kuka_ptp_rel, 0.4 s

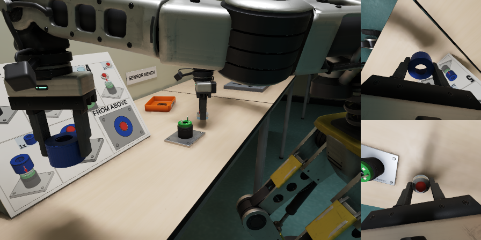R joints 79 64 -92 130 -102 84 -110, 327 -224 43, 0 0 -100, -6 -100 0, 42. L joints 88 19 -73 43 76 -100 106, 608 208 146, 0 0 -100, 99 -11 0, 55. Torso joints 303. Base. Camera 429 561 320, -3 -93 -35, -100 4 -3

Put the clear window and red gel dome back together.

R: PTP_REL {A1 0.78, A2 0.19, A3 0.66, A4 0.33, A5 1.13, A6 0.83, A7 -0.04}
R: GRIP(31.8)
L: PTP_REL {A1 -0.01, A2 0.03, A3 0.00, A4 0.05, A5 0.00, A6 0.00, A7 0.02}
L: GRIP(46.2)
